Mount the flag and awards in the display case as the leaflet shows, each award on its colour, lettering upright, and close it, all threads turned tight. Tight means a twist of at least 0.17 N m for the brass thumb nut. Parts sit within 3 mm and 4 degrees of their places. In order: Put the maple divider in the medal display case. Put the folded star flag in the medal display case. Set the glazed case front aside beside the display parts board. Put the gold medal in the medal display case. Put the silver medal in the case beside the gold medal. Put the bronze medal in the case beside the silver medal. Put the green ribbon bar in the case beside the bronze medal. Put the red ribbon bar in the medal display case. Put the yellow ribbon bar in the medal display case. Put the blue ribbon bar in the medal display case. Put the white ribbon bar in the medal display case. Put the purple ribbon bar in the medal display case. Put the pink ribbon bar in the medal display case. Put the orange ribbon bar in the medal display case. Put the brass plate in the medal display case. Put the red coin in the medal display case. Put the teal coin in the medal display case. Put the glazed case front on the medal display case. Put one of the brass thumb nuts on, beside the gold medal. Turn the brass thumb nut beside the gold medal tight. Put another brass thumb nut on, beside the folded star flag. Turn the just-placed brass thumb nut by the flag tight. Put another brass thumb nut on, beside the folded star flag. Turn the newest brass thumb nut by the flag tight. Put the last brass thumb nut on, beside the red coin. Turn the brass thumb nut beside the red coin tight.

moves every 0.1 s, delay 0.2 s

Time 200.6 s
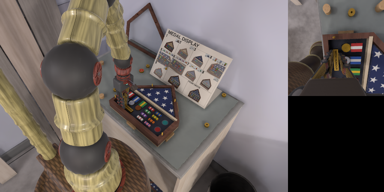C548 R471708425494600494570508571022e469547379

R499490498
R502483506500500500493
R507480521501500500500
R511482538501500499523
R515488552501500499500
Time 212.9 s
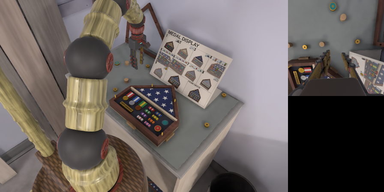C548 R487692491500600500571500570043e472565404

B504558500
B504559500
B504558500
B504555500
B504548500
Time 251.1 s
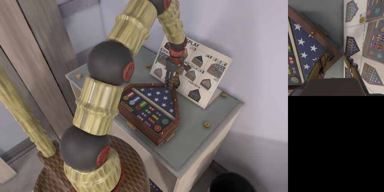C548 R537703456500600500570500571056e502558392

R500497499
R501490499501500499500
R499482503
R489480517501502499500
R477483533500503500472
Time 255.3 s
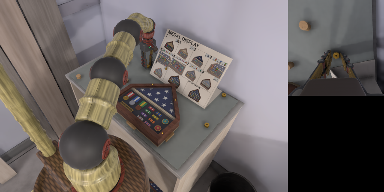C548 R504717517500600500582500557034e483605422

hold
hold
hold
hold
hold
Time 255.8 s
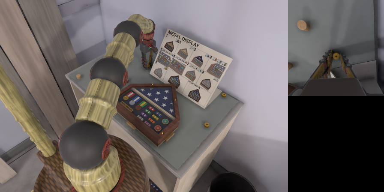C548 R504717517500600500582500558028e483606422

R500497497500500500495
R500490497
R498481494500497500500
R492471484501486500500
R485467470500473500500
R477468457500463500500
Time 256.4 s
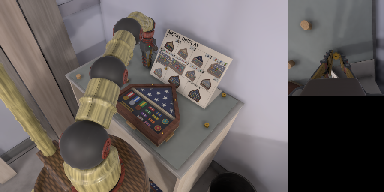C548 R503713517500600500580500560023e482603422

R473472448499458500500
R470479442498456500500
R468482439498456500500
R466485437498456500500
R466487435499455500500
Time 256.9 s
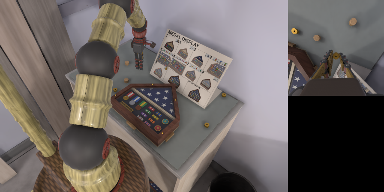C548 R490701493501600501525499597023e476571411

R466489435499455500500
R466490435499455500500
R466492436498454500500
R466494436498453500500
R470497442498455500500
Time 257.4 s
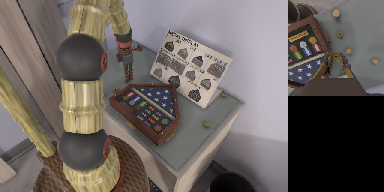C548 R473695462501600501449499586023e467549394

R475498451499459500500
R483500466499469500500
R489502478499479500500
R495502490499489501500
hold
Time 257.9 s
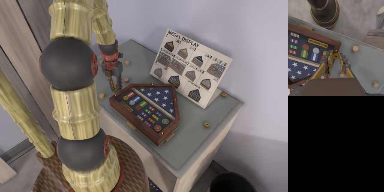C548 R460695438501600501407501536023e459538381

R500498498
hold
hold
hold
hold
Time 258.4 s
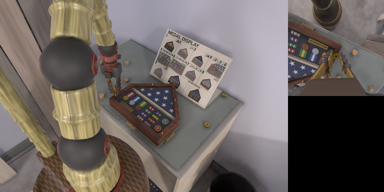C548 R459696436500600500404500530023e459538381

R499499499
hold
R499499499
hold
hold
hold
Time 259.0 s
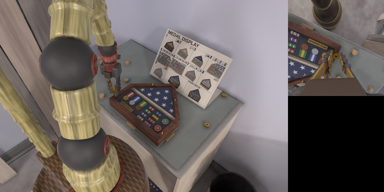C548 R458696437500600500404500530023e459538381

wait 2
R502500499
R502502500
R502503499
R501502499
R500502498
R500502499
R500502499
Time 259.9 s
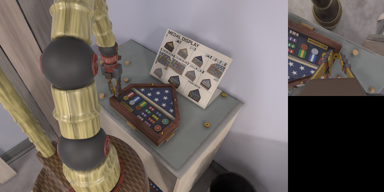C548 R459698437500600500404500530023e459539382

R500502499
hold
hold
hold
R501498499500524500500
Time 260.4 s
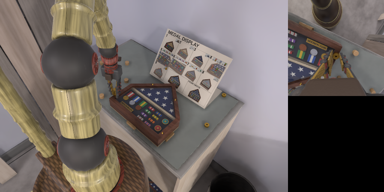C548 R459699437500600500404500530023e459541383

R501498499500549500500
R501498499500563500500
R501498499500564500500
R501498498500564500500
R501498498500564500500
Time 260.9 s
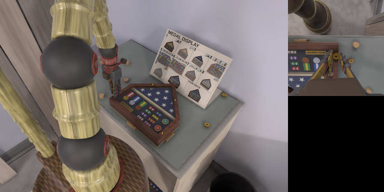C548 R459699437500600500433500574023e459541383

R501498498500564500500
R501498498500564500500
R501498498500564500500
R501498498500564500500
R501498498500564500500
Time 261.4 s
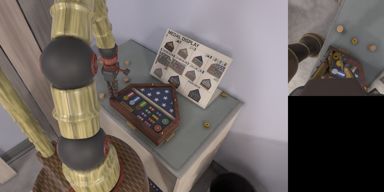C548 R459699437500600500537500593023e459541383

R501498498500564500500
R501498498501564500500
R501498498501564500500
R501498498500564500500
R501498498500564501500
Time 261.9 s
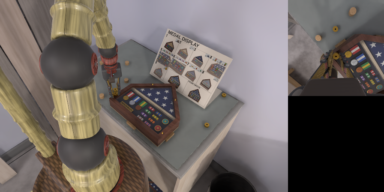C548 R459700437500600500600500508023e459541383

R501498498500563501500
R500498498500564500500
R500498498500564500500
R500498498500564500500
R500498498500564500500
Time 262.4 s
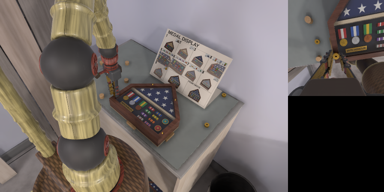C548 R459700437500600500552500414023e459541383

R500498498500564500500
R500498498501563500500
R500498498501563500500
R500498498501564500500
R500498498500560501510
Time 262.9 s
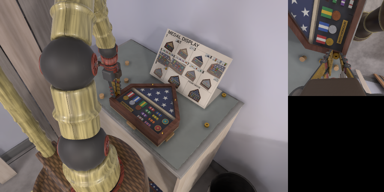C548 R459700437500600500446500416023e459541383

R500498499500539501508
R501498499500516500500
hold
hold
hold
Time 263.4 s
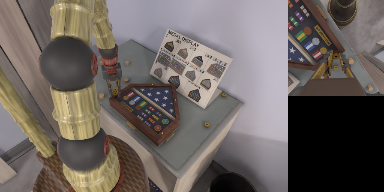C548 R459700437500600500402500479023e459541382

R500499498500496500500
R499498498500475500500
R499498498500452500500
R500498499500439500500
R501499499500436500500
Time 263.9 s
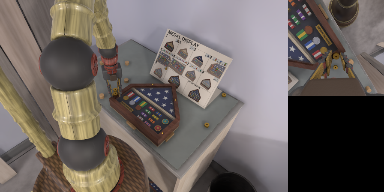C548 R459700437500600500403500475031e459541382

R501498499500435500500
R500498498500435500500
R500498498500436500500
R500498498500436500500
R500498499500436499500
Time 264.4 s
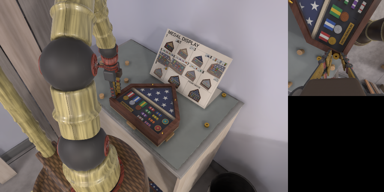C548 R459700437500600500486500401031e459541382

R500498499500435499500
R500499498500435500500
R500499498500436500500
R501499498500436500500
R500498499500436500500
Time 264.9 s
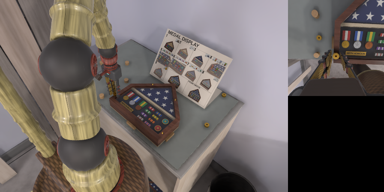C548 R459700437500600500583499445031e459541382

R500498499500435500500
R500498499500435500500
R500498498500436499500
R500498498500436499500
R500499498500435500500
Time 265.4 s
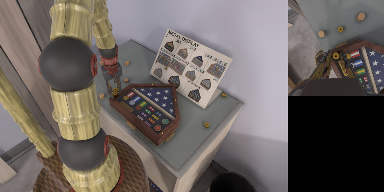C548 R459700437500600500591500541031e459542382

R500499499500435500500
R501498499500436500500
R500498499501436500500
R500498499500436500500
R500498498500435500500
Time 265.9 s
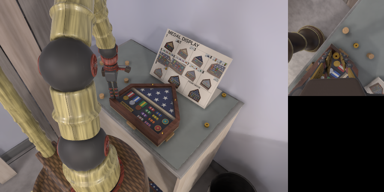C548 R459700437500600499491501600031e459542382

R500498499500435499500
R500498499501440500500
R500498499500461500500
R500498498500484500500
hold
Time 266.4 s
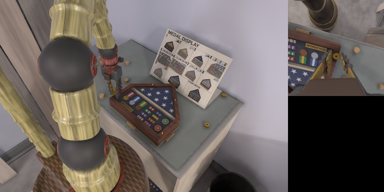C548 R459700437500600500407500536031e459542382

hold
hold
R501498499500500500488
hold
hold
hold
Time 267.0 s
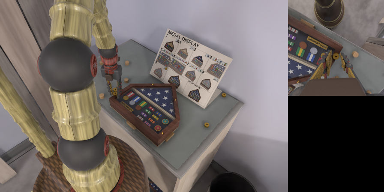C548 R459700437500600500403500523031e459542382

hold
hold
hold
hold
R501498498500513500495
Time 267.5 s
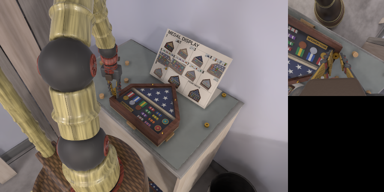C548 R459700437500600500403500523023e459542382

R501498498500537500500
R501498498500557500500
R501498498500564500500
R501498498500565500500
R501498498500565500500
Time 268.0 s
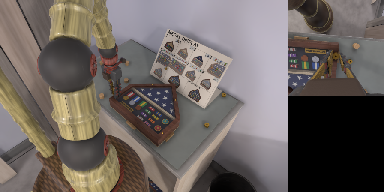C548 R459700437500600500428500570023e459542382

R501498497500565500500
R501498497500565500500
R501498497500565500500
R501498497500565500500
R500498497500565500500
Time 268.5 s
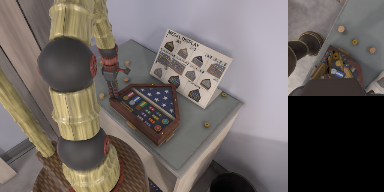C548 R459700437500600500531500595023e459542382

R500498498500565500500
R500498498500565501500
R500498498501565501500
R500498498501565500500
R500498498500565500500
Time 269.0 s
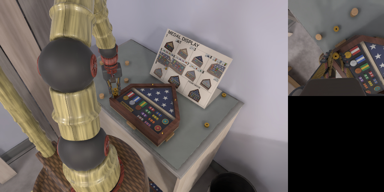C548 R459700437500600500599500513023e459542382

R500498498500564501500
R500498499500564501500
R500498499500564501500
R500498499501565500500
R500498499501565500500
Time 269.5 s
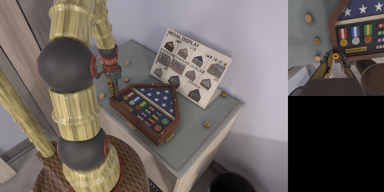C548 R459700437500600499554499416023e459542381

R500498499501564500500
R501498499501564501500
R501498499501564500500
R501498499500565500500
R501498499500565500500
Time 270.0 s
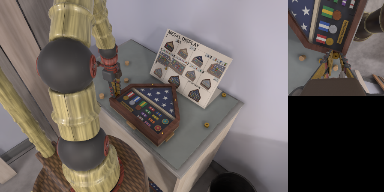C548 R459700437500600500448500415023e459542381

R501498499500551500510
R501498498500527500508
hold
hold
hold
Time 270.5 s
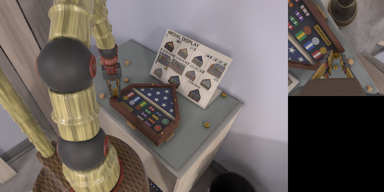C548 R459700437500600500402500479023e459542381

hold
hold
hold
R500499499501487500500
R500499499501463500500
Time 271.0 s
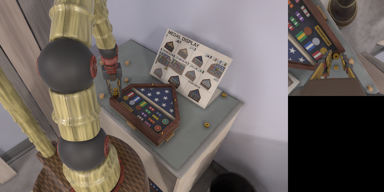C548 R459700437500600499402500478031e459542381

R500498498500444500500
R500498498500436499500
R500498499500435499500
R500499499500435500500
R500498499500436500500
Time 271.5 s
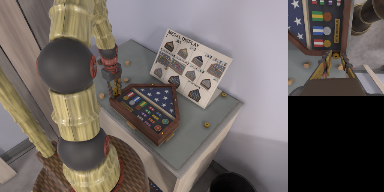C548 R459700437500600500445500416031e459542381

R501498498500436500500
R501498498500436499500
R500499498500435499500
R500498499500435500500
R500498499500436500500
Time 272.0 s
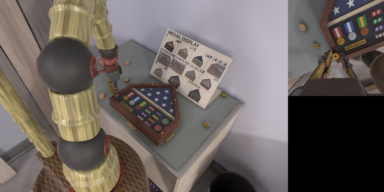C548 R459700437500600500552500414031e459542381

R501498499500436500500
R500499498500436499500
R500498498500435499500
R500498498500435499500
R500498499500436500500
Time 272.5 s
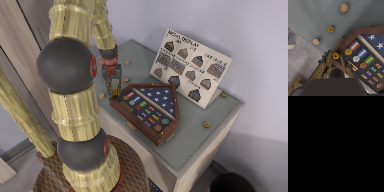C548 R459700437500600500600500510031e459542381

R500498499500436500500
R500498499500436500500
R500498499500435500500
R500499499500435499500
R500499499500436499500
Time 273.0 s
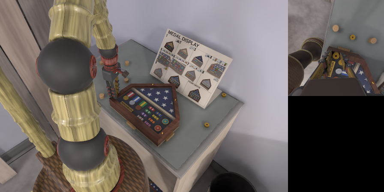C548 R459700437500600500534500594031e459542381

R500498498500436500500
R500498498500436500500
R501498498500435500500
R500498498500435500500
R500498499500449500500
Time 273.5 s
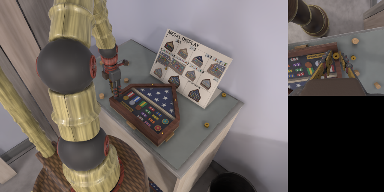C548 R459700437500600500430501572031e459543381

R500498499501473500500
hold
hold
Re499501509
hold
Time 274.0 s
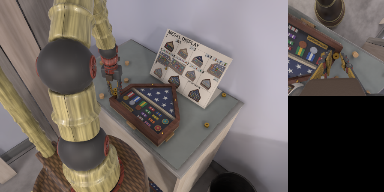C548 R459700437500600500402500521031e459542381

hold
R500499498500500500488
hold
hold
hold
hold
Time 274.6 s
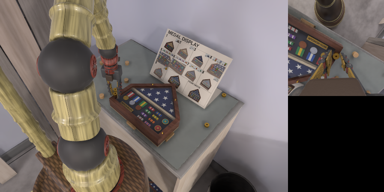C548 R459700437500600500402500521031e459542381

hold
hold
hold
R501498499500504500495
R501498499500525500500
R501498499500548500500
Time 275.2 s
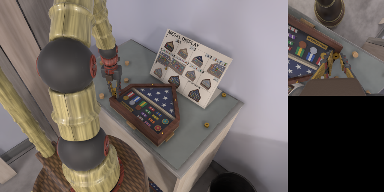C548 R459700437500600500402500521023e459542381

R501498498500562500500
R501498498500565500500
R501498498500565500500
R501498498500565500500
R501498498500565500500
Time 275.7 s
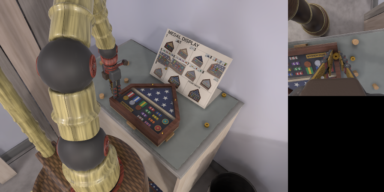C548 R459700437500600500436500577023e459542381

R501498498500565501500
R501498498500565501500
R501498498500565500500
R501498498500565500500
R501498498500565500500
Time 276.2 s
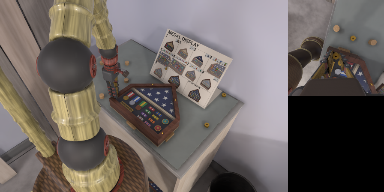C548 R459700437500600500551500586023e459542381

R501498498500566500500
R501498498500565500500
R500498498500565501500
R500498498500565501500
R500498498500565501500
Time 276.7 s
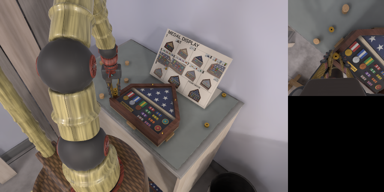C548 R459700437500600500600500491023e459542381

R500498498500565500500
R500498498500565500500
R500498498501564500500
R500498498501564500500
R500498498500564500500
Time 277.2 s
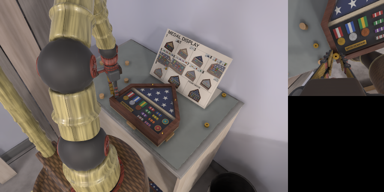C548 R459700437500600500534499406023e459543381

R500498498500565501500
R500498499501565501500
R500498499501565500500
R500498499500560500510
R501498499500539500508
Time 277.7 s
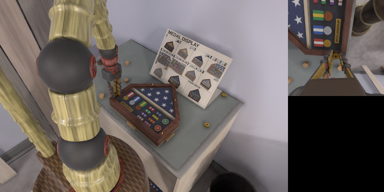C548 R459700437500600500439500421023e459543381

R501498499500516500500
R501498499500503500500
hold
hold
R499498498500496500500
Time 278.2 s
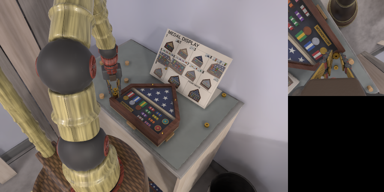C548 R459700437500600500402500478029e459543381

R499498498500475500500
R500498498500452500500
R501498499501438500500
R501498499501436500500
R500499498500436499500
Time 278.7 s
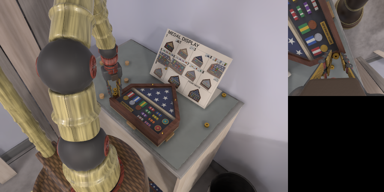C548 R459700437500600499414500448031e459543381

R500499498500436499500
R500498499500435500500
R500498499500435500500
R500498498500436500500
R500498498500436499500
